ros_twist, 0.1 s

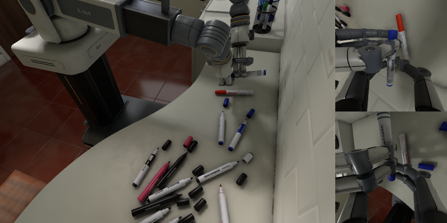R 619 -92 84, 17 53 -83, 11 -85 -52, 13, tips 0 -15 144, 12 15 146, -12 16 146. L 657 -85 96, 24 -52 -82, 13 85 -51, 12, tips 0 15 145, 12 -14 146, -12 -14 146. Camera 657 -664 536, -31 58 -75, 93 36 -10

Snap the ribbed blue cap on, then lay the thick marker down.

right_twist: {linear: {x: 0.016, y: -0.001, z: 0.001}, angular: {x: 0.00, y: 0.00, z: 0.00}}
right_gripper: {position: 0.000}
right_thumb: {thumb_x: 0.000, thumb_y: 0.000, thumb_z: 0.000}
right_index: {index_x: 0.000, index_y: 0.000, index_z: 0.000}
right_middle: {middle_x: 0.000, middle_y: 0.000, middle_z: 0.000}
left_twist: {linear: {x: 0.000, y: 0.000, z: 0.000}, angular: {x: 0.00, y: 0.00, z: 0.00}}
left_gripper: {position: 0.000}
left_thumb: {thumb_x: 0.000, thumb_y: 0.000, thumb_z: 0.000}
left_index: {index_x: 0.000, index_y: 0.000, index_z: 0.000}
left_middle: {middle_x: 0.000, middle_y: 0.000, middle_z: 0.000}
